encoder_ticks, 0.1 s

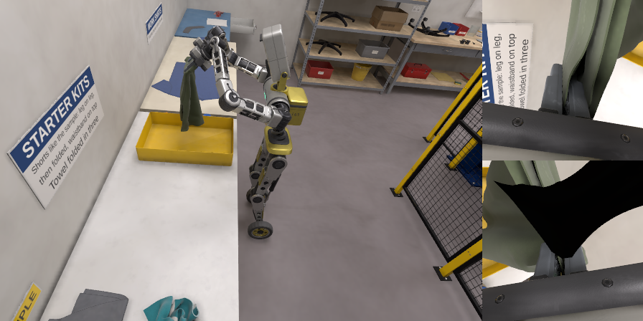R joints 101 20 -49 86 64 -99 -39, 544 -67 1373, 69 27 -67, 70 -2 71, 6. L joints 110 12 -60 78 58 -107 -37, 548 56 1377, 72 3 -70, -70 2 -72, 4. Torso joints 486. Base. Camera 359 1372 2010, -9 -72 -68, -99 2 11
3199,2280,1491,3025,2781,923,1599,6,3295,2185,1367,2934,2703,828,1624,4,486,0,0,2048

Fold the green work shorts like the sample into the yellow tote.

3185,2285,1497,3026,2788,924,1603,4,3296,2178,1354,2922,2712,824,1624,5,487,0,0,2048
